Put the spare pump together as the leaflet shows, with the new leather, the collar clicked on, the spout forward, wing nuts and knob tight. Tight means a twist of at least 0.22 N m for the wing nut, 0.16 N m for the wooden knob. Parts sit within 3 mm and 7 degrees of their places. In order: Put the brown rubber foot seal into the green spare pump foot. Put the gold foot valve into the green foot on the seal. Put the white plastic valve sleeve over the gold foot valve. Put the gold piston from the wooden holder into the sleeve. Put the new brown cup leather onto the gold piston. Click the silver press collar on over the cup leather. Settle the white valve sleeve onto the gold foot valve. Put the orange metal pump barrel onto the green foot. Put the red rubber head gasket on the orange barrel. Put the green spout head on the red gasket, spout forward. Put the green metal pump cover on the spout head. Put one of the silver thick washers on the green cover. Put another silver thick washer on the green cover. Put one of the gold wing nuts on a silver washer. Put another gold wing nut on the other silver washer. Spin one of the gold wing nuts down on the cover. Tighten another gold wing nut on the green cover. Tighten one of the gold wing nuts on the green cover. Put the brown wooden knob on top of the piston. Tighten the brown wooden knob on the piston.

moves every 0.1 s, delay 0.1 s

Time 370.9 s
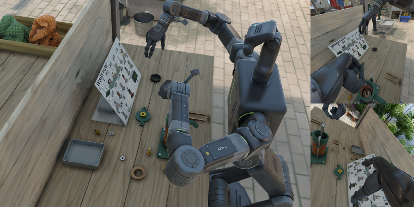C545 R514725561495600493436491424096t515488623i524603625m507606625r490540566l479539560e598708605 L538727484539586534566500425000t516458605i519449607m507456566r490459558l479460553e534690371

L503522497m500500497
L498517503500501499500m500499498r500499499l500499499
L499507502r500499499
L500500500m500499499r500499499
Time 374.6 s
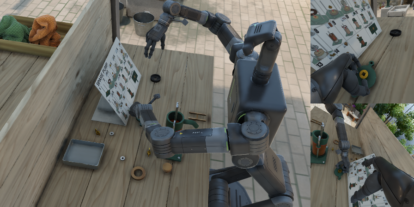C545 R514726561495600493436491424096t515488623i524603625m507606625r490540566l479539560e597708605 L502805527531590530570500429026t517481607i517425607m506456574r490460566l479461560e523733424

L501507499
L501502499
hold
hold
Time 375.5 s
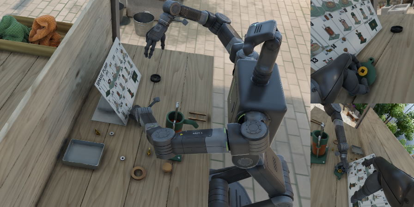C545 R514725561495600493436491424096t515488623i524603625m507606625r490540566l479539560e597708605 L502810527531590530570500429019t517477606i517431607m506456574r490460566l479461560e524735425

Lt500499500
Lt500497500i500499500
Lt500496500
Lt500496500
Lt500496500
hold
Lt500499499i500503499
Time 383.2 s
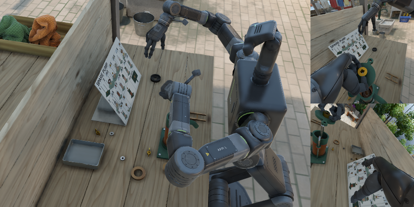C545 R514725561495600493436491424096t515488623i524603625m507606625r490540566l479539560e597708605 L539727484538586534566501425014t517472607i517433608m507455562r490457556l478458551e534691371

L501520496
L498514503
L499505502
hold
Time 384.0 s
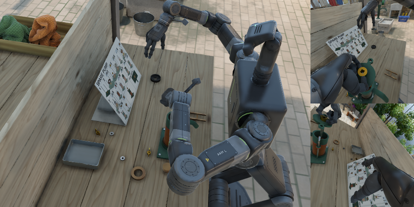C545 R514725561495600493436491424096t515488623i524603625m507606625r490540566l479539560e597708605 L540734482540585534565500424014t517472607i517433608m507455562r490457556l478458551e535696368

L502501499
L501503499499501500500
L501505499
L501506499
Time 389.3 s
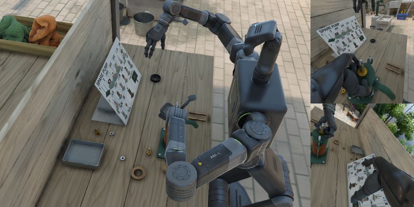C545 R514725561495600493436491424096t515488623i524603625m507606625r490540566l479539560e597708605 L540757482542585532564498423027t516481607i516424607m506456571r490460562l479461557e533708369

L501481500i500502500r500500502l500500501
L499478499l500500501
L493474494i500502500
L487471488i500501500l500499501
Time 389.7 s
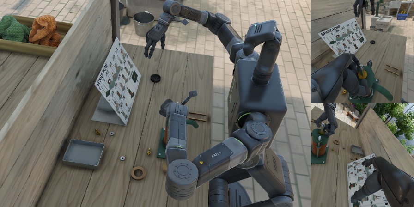C545 R514725561495600493436491424096t515488623i524603625m507606625r490540566l479539560e597708605 L540750482542585532564498423026t516481606i516424608m506456574r490459565l478462558e533704369

L484471486i500501500
L487475488e508487492
L493484493e504492497
L497493497e502496498
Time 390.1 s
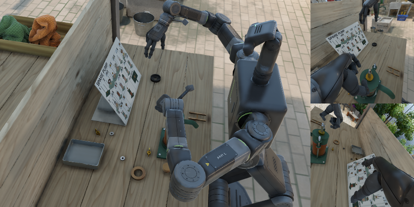C545 R514725561495600493436491424096t515488623i524603625m507606625r490540566l479539560e597708605 L535740478542585532564498423026t516481606i516425608m506456574r490459566l478461559e537699364

hold
hold
hold
hold
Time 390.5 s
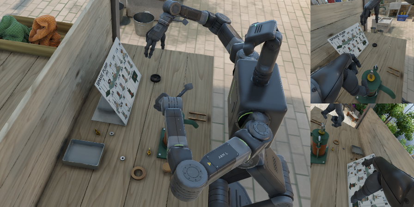C545 R514725561495600493436491424096t515488623i524603625m507606625r490540566l479539560e597708605 L534738477542585532564498423026t516481606i516426608m506456574r490459566l478461559e537698364

L493505496498497502500t500498500i500503500
L485513493497495504500i500502500
L475522490496492505500t500493499i501507498m500500498r500500498l501500498
L469528488495491506500t500497500i500502500m500500501r500500501l501500500
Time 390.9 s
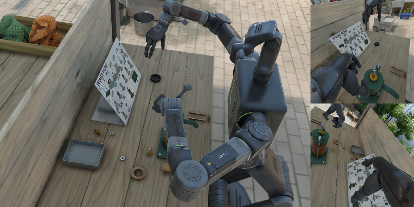C545 R514725561495600493436491424096t515488623i524603625m507606625r490540566l479539560e597708605 L531741476538587532566498425023t516480606i517428608m506456574r490459566l478461559e538698364

L465532487495491506500t501497499i501505498m500500499r500500499l501500500
L464534487495492505500t501501501i500498501m500500501r500500501l500500501
L463536487495492505500
L463535487495492506500
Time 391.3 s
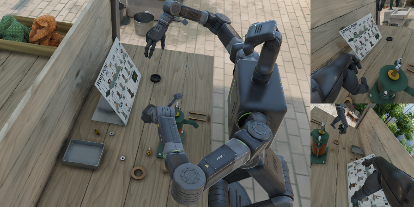C545 R514725561495600493436491424096t515488623i524603625m507606625r490540566l479539560e597708605 L517754471529591529575498434017t517476606i517432606m506456573r490459565l479461559e537703363

L463536486495492506500e496509504
L463535485495492505500
L463536485494491504500
L462537485494491505500
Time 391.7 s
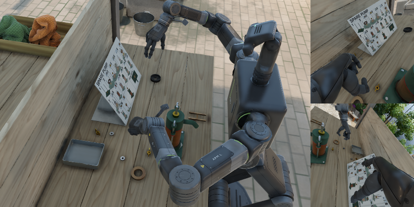C545 R514725561495600493436491424096t515488623i524603625m507606625r490540566l479539560e597708605 L499771465518595525583499444020t517477607i517429608m506456574r490459566l479461559e535709366

L463539485494492505500
L465539485494492505500
L469539487494492504500
L476537490495492504500e493517515
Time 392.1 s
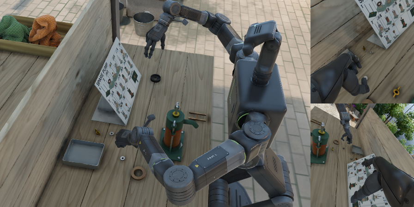C545 R514725561495600493436491424096t515488623i524603625m507606625r490540566l479539560e597708605 L485785460511598519588499452020t517477607i517429608m506456574r490459566l479461559e533714370

L489532494496495503500
L500526498
L504515500
hold
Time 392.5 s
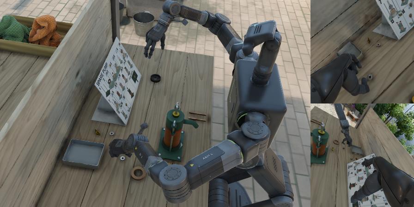C545 R514725561495600493436491424096t515488623i524603625m507606625r490540566l479539560e597708605 L479799457507599514591499459020t517477607i517429608m506456574r490459566l479461559e531721374

hold
hold
L501508500
L501517501501500500500
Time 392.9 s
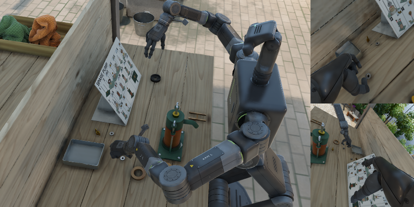C545 R514725561495600493436491424096t515488623i524603625m507606625r490540566l479539560e597708605 L479800457507599514591500459020t517477607i517429608m506456574r490459566l479461559e531722375

L502523501
L501523500
L501520500
L501515499
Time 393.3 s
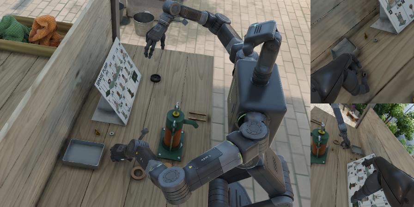C545 R514725561495600493436491424096t515488623i524603625m507606625r490540566l479539560e597708605 L480810458507599514591500459020t517477607i517429608m506456574r490459566l479461559e531729377

hold
L500502499
Lt499500500
hold
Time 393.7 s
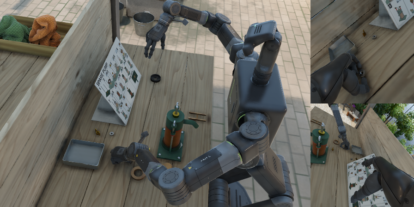C545 R514725561495600493436491424096t515488623i524603625m507606625r490540566l479539560e597708605 L480813458507599514591500459020t517477606i517429608m506456574r490459566l479461559e531730377

hold
Lt500495500i500505500
hold
Li500505500
Li500505500
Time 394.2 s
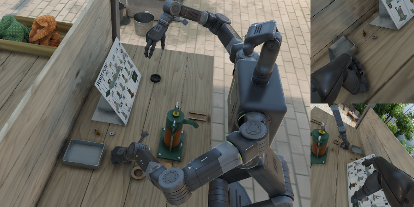C545 R514725561495600493436491424096t515488623i524603625m507606625r490540566l479539560e597708605 L479813458507599514591500459014t517474606i517433608m506456574r490459566l479461559e531730378

Li500505500
Lt500498500i500505500
Lt500497500i500505500
Lt500496500i500503500
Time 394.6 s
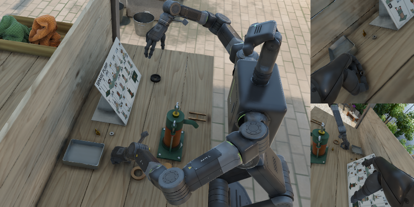C545 R514725561495600493436491424096t515488623i524603625m507606625r490540566l479539560e597708605 L479813458507599514591500459010t517472606i518438608m506456574r490459566l479461559e531730378

Lt500499500i500502499
L501499498t501497499i501504498m500500497r500500497l500500498
L501493499t501497498l501500497
L500485499500499500500t500496498i501506498m500500497r500500497e498489498
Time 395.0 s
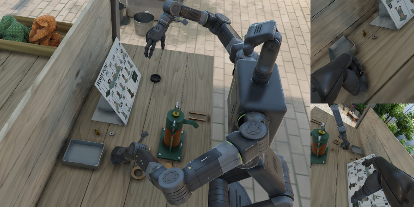C545 R514725561495600493436491424096t515488623i524603625m507606625r490540566l479539560e597708605 L479812458507599514591500459008t518470606i518439608m506456572r490459564l479461558e531730377

L500473500500498500500t500496498m500500497r500500497l501499497
L503466499500497500500t500498499i501505498m500500497r500500497
L514460502500493500500t500499499i501504498m500500497r500500497l500500498
L525457505500489500500r500499498l500500499
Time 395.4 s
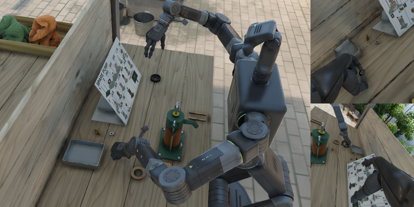C545 R514725561495600493436491424096t515488623i524603625m507606625r490540566l479539560e597708605 L481800458506599515593500464008t518470607i518438608m506456568r490460560l479460555e532724374

L530455506499488499500r500499499e500484494
L531454507499488499500e497481499
L531453508499488499500t499498499i500505498e495480504
L532454509499487499500t500497499m500500499l500499499
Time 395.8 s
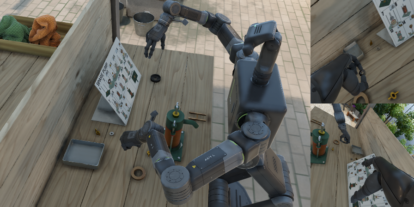C545 R514725561495600493436491424096t515488623i524603625m507606625r490540566l479539560e597708605 L493781461504599515598499480008t518470607i518439608m506456567r490459559l479460554e531717373

L532454509499487499500t500497498m500500498r499499499
L532455509499487499500t500496498i501506497m500499498r499499498l500499498
L533455508500487499500m500499498r500499498e489477519
L533455507500487499500m500499498r500499498
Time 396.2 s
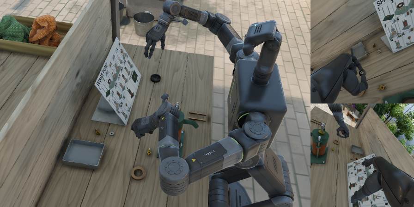C545 R514725561495600493436491424096t515488623i524603625m507606625r490540566l479539560e597708605 L504766465502599515600499496008t518469607i518438608m506455565r490458558l478459552e529712376

L535456505500487500500l500500499
L539459505500487500500e490474528
L543462504500486501500e492458533
L547466504500485501500e497442540
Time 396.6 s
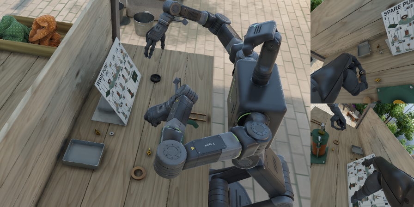C545 R514725561495600493436491424096t515488623i524603625m507606625r490540566l479539560e597708605 L518749467499599516599499515008t518469607i518438608m506455563r490457557l478459551e525702385

L549478502500485500500e503440543
L547493500499486500500e507444544
L530512498499491499500e508462534
L510524498e503485519
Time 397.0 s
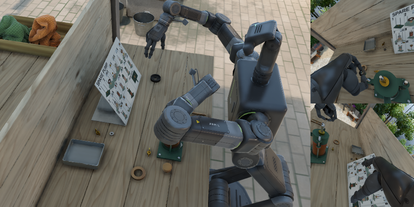C545 R514726562495600493436491424096t515488623i524603625m507606625r490540566l479539560e597708605 L536742469494599515594501534008t518469607i518438608m506455563r490457557l478459551e525680401

L499521498
hold
L500500499500500500500t500497498i501505498r500500499
Lt500499498i501504498m500501501r500500501l501500501
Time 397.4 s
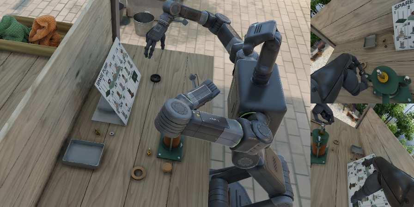C545 R514725561495600493436491424096t515488623i524603625m507606625r490540566l479539560e597708605 L536749468495599515594500535008t518469607i518438608m506455563r490457557l478459551e525677406

Lm500501502r500501502l501500502
Lt499499499m500501503r500501503l501501502
Lm500500503l500501502
L500501496500500499500
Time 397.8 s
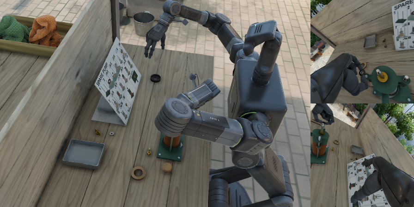C545 R514725561495600493436491424096t515488623i524603625m507606625r490540566l479539560e597708605 L537749469494599515593500535008t517470606i518439608m506456566r490458559l479459553e525677406

L500501494500500498500
L501501494
hold
hold
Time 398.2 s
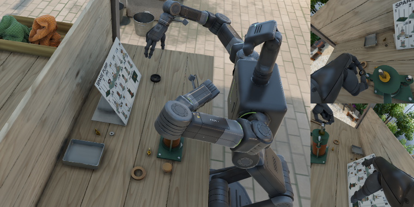C545 R514725561495600493436491424096t515488623i524603625m507606625r490540566l479539560e597708605 L537749467496599515593498535008t517470606i518439608m506456567r490458559l478460554e525677404

hold
hold
L500501500
L499503500499500500500
L499505500
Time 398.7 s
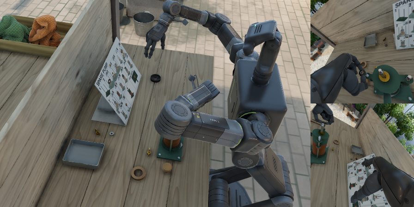C545 R514725561495600493436491424096t515488623i524603625m507606625r490540566l479539560e597708605 L537750467496599514593498535008t517470606i518439608m506456567r490458559l478460554e525678405

L500505500
L501505499
L501505499
L500505498
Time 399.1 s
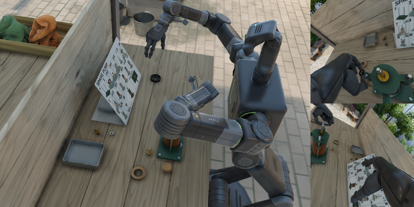C545 R514725561495600493436491424096t515488623i524603625m507606625r490540566l479539560e597708605 L537752467496599514593499535008t517470606i518439608m506456567r490458559l478460554e525679406

L500505498
L500505498
L500505498
L500505498t500498499
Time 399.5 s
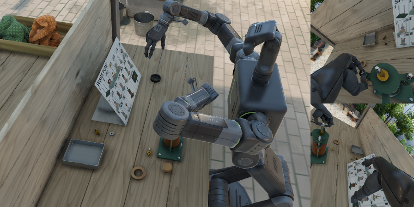C545 R514725561495600493436491424096t515488623i524603625m507606625r490540566l479539560e597708605 L536754468496599514594499535008t517470607i518439608m506456567r490458559l478460554e524680407

L500506498t501497498
L500507498i501505498m500500499r500500499l500499499
L500507498t500496498m500500498r500499498
Lm500500497l500499498
